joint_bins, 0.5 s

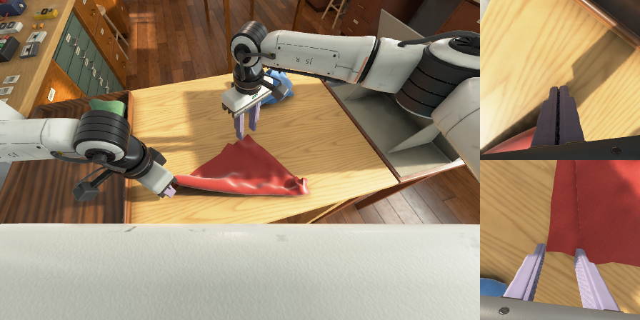R joints 84 11 -93 75 -95 84 -157, 504 -19 54, 0 0 -100, -67 75 0, 43. L joints 78 57 -98 135 -110 80 -132, 313 195 30, 4 -2 -100, 54 84 0, 2. Torso joints 353. Base. Head 0 60. Camera 137 0 505, 50 0 -87, 0 -100 0

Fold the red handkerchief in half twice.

121 125 124 123 123 121 127 85 128 128 128 128 128 128 128 0 128 128 128 128 128 128
